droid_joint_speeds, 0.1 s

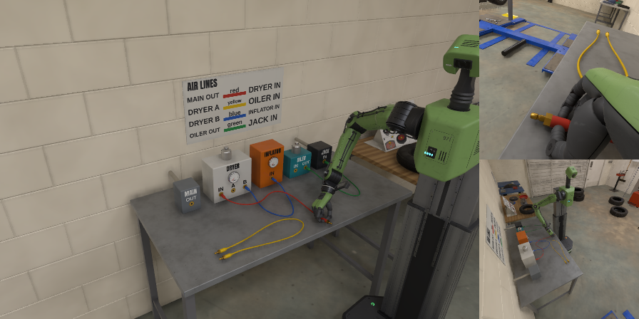R joints -55 55 101 6 71, 223 -352 -4, 10 36 -93, 99 -10 7, 2, tips 19 34 106, 19 58 108, 7 44 66, -10 41 57. Torso joints 832. Base. Camera 1336 440 986, -55 -70 -45, -79 62 0

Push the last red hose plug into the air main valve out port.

[-0.11, 0.24, 0.07, 0.02, 0.22, 1.00, 0.005, 0.030, -0.020, 0.007, -0.025, -0.020, 0.000, 0.005, -0.010, 0.000, 0.000, 0.000, 0.000, 0.000, 0.000, 0.00]
